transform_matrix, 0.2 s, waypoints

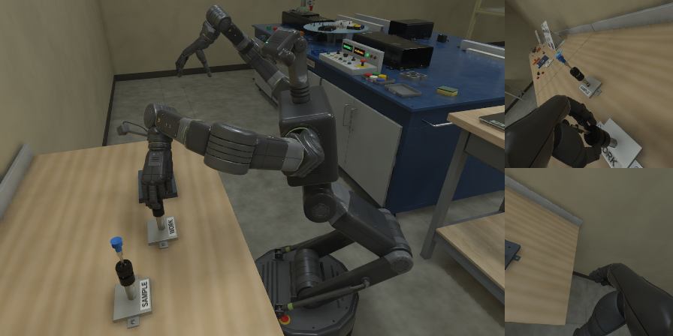R 451 -221 1154, 0 0 -100, 100 0 0, 96, tips 15 -12 123, 21 106 124, 4 106 125, -13 107 122, -28 104 102. L 456 353 974, 0 0 -100, 4 -100 0, 28, tips 15 -22 124, 25 -65 126, 6 -65 126, -10 -40 66, -21 -39 60. Camera 147 1084 1525, 5 -85 -52, -100 -6 -1
right matrix: 0.000 1.000 -0.003 0.451 1.000 0.000 -0.002 -0.221 -0.002 -0.003 -1.000 1.154; gripper: 0.096; thumb: 0.015 -0.012 0.123; index: 0.021 0.106 0.124; middle: 0.004 0.106 0.125; ring: -0.013 0.107 0.122; little: -0.028 0.104 0.102
left matrix: 0.999 0.040 0.002 0.456 0.040 -0.999 0.002 0.353 0.002 -0.002 -1.000 0.974; gripper: 0.028; thumb: 0.015 -0.022 0.124; index: 0.025 -0.065 0.126; middle: 0.006 -0.065 0.126; ring: -0.010 -0.040 0.066; little: -0.021 -0.039 0.060

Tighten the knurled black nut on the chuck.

right matrix: 0.000 1.000 -0.002 0.451 1.000 0.000 -0.001 -0.222 -0.001 -0.002 -1.000 1.153
left matrix: 0.999 0.038 0.001 0.456 0.038 -0.999 0.000 0.351 0.001 0.000 -1.000 0.974; gripper: 0.011; thumb: 0.017 -0.049 0.117; index: 0.023 -0.056 0.122; middle: 0.005 -0.056 0.121; ring: -0.010 -0.040 0.064; little: -0.021 -0.039 0.057
